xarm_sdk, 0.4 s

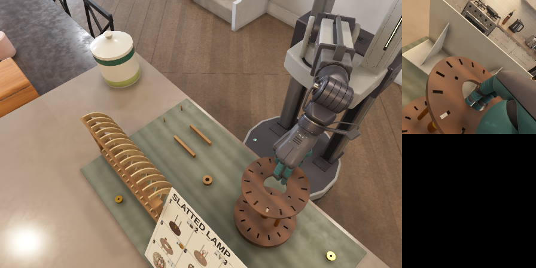R 625 281 1175, 0 2 -100, 100 0 0, 53, tips 15 13 122, 24 80 123, 6 81 123, -7 29 64, -17 31 57. Base. Camera 1025 435 1889, -35 -46 -81, -76 65 -5
arm.set_servo_cartesian([624.8, 280.9, 1174.6, 179.8, -1.4, 89.8])
arm.set_gripper_position(484)
arm.move_thumb(14.5, 12.8, 122.2)
arm.move_index(23.7, 80.3, 123.0)
arm.move_middle(6.5, 81.3, 122.8)
arm.move_ring(-7.5, 29.1, 64.2)
arm.move_little(-16.5, 30.9, 56.6)
base.move(0.0, 0.0, 0.0)

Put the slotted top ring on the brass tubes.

arm.set_servo_cartesian([624.8, 281.8, 1168.8, 179.7, -1.4, 89.9])
arm.set_gripper_position(350)
arm.move_thumb(15.8, 37.2, 116.3)
arm.move_index(23.9, 67.4, 122.0)
arm.move_middle(5.8, 67.3, 119.8)
arm.move_ring(-7.7, 29.4, 62.9)
arm.move_little(-16.3, 31.1, 57.9)
base.move(0.1, 0.1, 0.0)
